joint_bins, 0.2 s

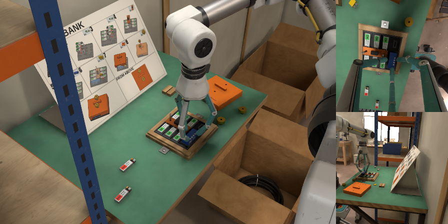R joints 123 56 -118 122 -80 78 87, 411 -187 896, 0 0 -100, -90 43 0, 32, tips 0 -22 199, 19 11 199, -19 11 199. Torso joints 272. Camera 94 429 1582, 40 -63 -66, -85 -53 -1

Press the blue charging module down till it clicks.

128 126 128 128 129 128 140 48 128 128 128 128 128 128 128 128 128 128
